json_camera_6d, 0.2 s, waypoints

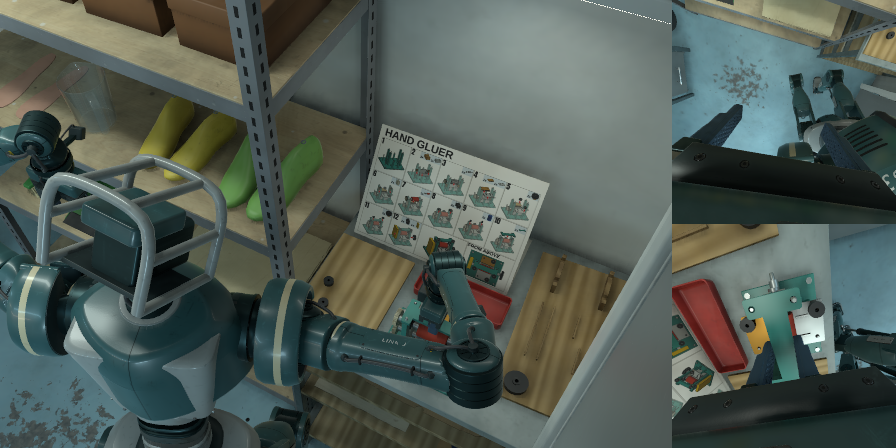R 215 211 1454, 3 62 79, -48 70 -53, 27. L -490 -20 1290, 2 62 78, 88 36 -31, 110. Base. Camera 1421, -2 -62 -79
{"right": {"position": [0.215, 0.211, 1.454], "rotation": [0.876, 0.364, -0.316, -0.482, 0.699, -0.529], "gripper": 0.027}, "left": {"position": [-0.490, -0.020, 1.290], "rotation": [0.470, -0.698, 0.540, 0.882, 0.357, -0.307], "gripper": 0.110}, "base": [0.000, 0.000, 0.000]}

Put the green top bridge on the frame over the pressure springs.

{"right": {"position": [0.215, 0.211, 1.455], "rotation": [0.876, 0.364, -0.318, -0.482, 0.700, -0.528], "gripper": 0.039}, "left": {"position": [-0.490, -0.020, 1.290], "rotation": [0.470, -0.698, 0.540, 0.882, 0.357, -0.307], "gripper": 0.110}, "base": [0.000, 0.000, 0.000]}
